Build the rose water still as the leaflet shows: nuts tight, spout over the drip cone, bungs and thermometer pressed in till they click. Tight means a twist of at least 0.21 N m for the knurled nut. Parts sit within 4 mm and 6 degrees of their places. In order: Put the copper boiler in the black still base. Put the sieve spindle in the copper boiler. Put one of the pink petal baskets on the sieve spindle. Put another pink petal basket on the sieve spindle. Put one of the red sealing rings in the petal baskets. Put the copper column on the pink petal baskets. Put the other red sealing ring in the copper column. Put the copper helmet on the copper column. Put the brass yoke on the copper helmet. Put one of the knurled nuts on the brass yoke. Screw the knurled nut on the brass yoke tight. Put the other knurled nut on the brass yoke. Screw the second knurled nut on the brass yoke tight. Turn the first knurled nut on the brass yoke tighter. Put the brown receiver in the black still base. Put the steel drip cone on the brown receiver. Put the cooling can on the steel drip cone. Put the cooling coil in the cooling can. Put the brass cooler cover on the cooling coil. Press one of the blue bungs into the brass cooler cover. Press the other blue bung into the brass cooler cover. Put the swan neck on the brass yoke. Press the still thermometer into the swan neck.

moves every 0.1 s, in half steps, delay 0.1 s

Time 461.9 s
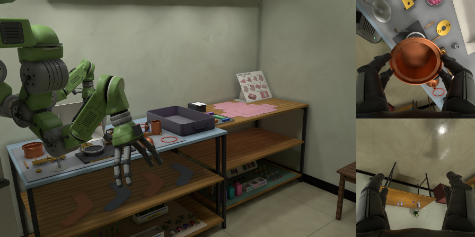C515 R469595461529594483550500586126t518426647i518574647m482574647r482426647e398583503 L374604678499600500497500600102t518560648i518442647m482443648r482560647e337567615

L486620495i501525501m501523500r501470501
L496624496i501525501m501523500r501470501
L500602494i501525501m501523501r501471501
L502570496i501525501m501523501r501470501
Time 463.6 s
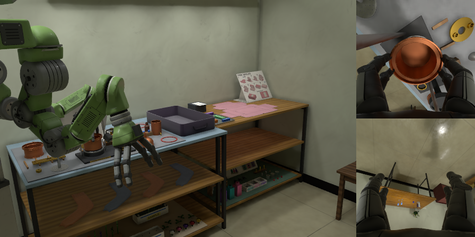C515 R469595461529594483550500586126t518426647i518574647m482574647r482426647e398583503 L372636677499600500495500600102t518560648i518442647m482443648r482560647e334584611

L500498502i501524501m501523501r501470501
Li501525500m501523500r501470500
Li501525500m501523500r501470500
Li501525501m501523501r501470501
Li501524501m501523501r501470501
Li501524501m501523501r501470501
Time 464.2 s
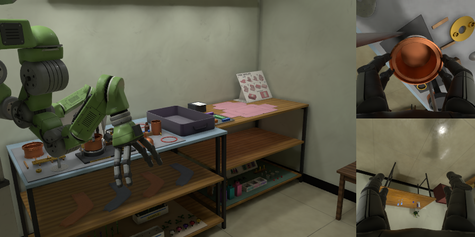C515 R469595461529594483550500586126t518426647i518574647m482574647r482426647e398583503 L372636678500600499495501600102t518560648i518442647m482443648r482560647e334583612

Li501525500m501523500r501470500
Li501525500m501523500r501470500
Li501525501m501523501r501470501
L498496498502500500500i501524501m501523501r501470501
L498498498i501524501m501523501r501470501
L498500498i501525500m501523500r501470500
L498502498i501525500m501523500r501470500
L498502500i501525501m501523501r501470501
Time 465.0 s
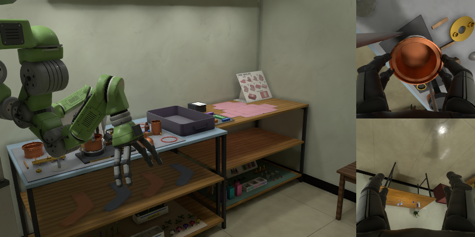C515 R469595461529594483550500586126t518426647i518574647m482574647r482426647e398583503 L372637678500600500495500600102t518560648i518442647m482443648r482560647e334584611

L498502500i501524501m501523501r501470501
L498502500i501524501m501523501r501470501
L498502498i501525500m501523500r501470500
L498500498i501525500m501523500r501470500
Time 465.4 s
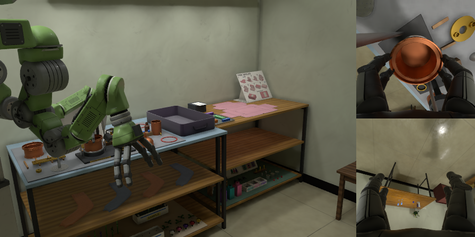C515 R469595461529594483550500586126t518426647i518574647m482574647r482426647e398583503 L372638678500600500495500600102t518560648i518442647m482443648r482560647e334584611

Li501525501m501523501r501470501
Li501525501m501523501r501470501
Li501524501m501523501r501470501
Li501525500m501523500r501470500
L500498498i501525500m501523500r501470500
L500500498500500502500i501525501m501523501r501470501
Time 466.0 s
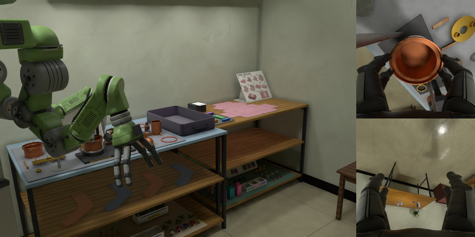C515 R469595461529594483550500586126t518426647i518574647m482574647r482426647e398583503 L372639678500600500495500600102t518560648i518442647m482443648r482560647e334585611

L500500498i501524501m501523501r501470501
L500500500i501524501m501523501r501470501
Li501525500m501523500r501470500
L498500498i501525500m501523500r501469500
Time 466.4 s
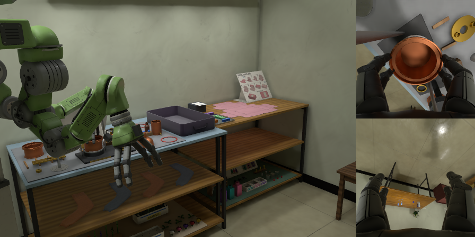C515 R469595461529594483550500586126t518426647i518574647m482574647r482426647e398583503 L372639678499600500495500600102t518560648i518442647m482443648r482560647e334584611

L498496498i501525500m501523500r501470500
Li501525501m501523501r501470501
Li501525501m501523501r501470501
Li501525501m501523501r501470501
Li501525501m501523501r501470501
Li501525500m501523500r501470500
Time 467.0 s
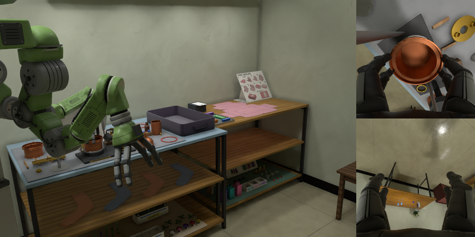C515 R469595461529594483550500586126t518426647i518574647m482574647r482426647e398583503 L372639678499600500495500600102t518560648i518442647m482443648r482560647e334584611

L498500498t500493501i501514501m501513501r501483502
L500498498t500499500i500501500m500501500r500498500
Lt500501500i500499500m500499500r500501500
Lt500502500i500499500m500499500r500501500
Lt500502500i500498500m500498500r500502500
L498500498t500502500i500498500m500498500r500502500
L498492498t500506499i500492500m500492500r500507500
L498478498i500493500m500492500r500506500
L498462500
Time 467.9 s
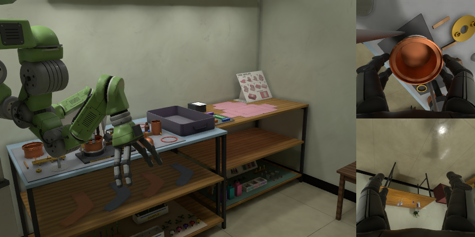C515 R469595461529594483550500586126t518426647i518574647m482574647r482426647e398583503 L373639677499600500495500600112t519565648i518437647m482438647r482565647e335584611

L498458500
L498464500
Lm500499499
hold
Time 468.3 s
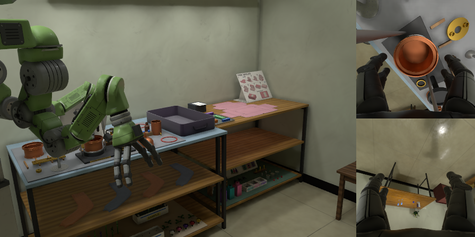C515 R469595461529594483550500586126t518426647i518574647m482574647r482426647e398583503 L373631678499600500495500600121t519569647i518431647m482432647r482569647e335581612

hold
hold
L498480498t500495500i500504500m500505500r500495500
L498460496t500489500i500510500m500511500r500490500
